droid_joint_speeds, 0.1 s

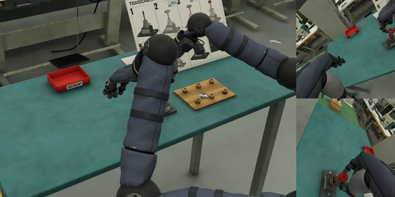R joints 86 6 -53 47 73 -77 -19, 700 0 113, 0 0 -100, 59 81 0, 11, tips 15 29 124, 15 64 126, 7 45 63, -10 43 56, -22 41 51. L joints 81 37 -34 100 55 -115 37, 562 241 228, 0 0 -100, -100 0 0, 96, tips 15 12 123, 21 -106 124, 4 -106 125, -13 -107 122, -28 -104 102. Torso joints 549. Base. Camera -94 804 852, 60 -56 -58, -67 -74 3

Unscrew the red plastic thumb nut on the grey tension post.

[0.00, 0.00, 0.00, 0.00, 0.00, 0.00, 0.00, 0.85, 0.000, -0.023, 0.001, -0.001, 0.017, 0.001, 0.000, 0.000, 0.000, 0.000, 0.000, 0.000, 0.000, 0.000, 0.000, 0.00, 0.00, 0.00, 0.00, 0.00, 0.00, 0.00, 0.00, 0.000, 0.000, 0.000, 0.000, 0.000, 0.000, 0.000, 0.000, 0.000, 0.000, 0.000, 0.000, 0.000, 0.000, 0.000, 0.000, 0.000, 0.000, 0.00]
